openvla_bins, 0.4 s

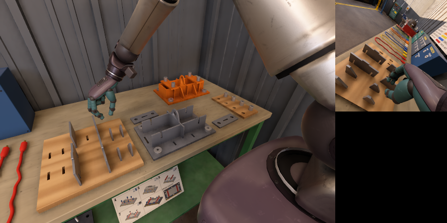R -227 8 564, -2 83 56, -86 27 -43, 18, tips 15 31 124, 24 63 125, 7 63 125, -10 40 66, -21 39 60. Base. Camera 434, 1 -83 -56

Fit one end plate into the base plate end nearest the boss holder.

60 141 121 128 130 125 46 128 128 128 128 128 128 128 128 128 128 128 128 128 128 128 128 128 128
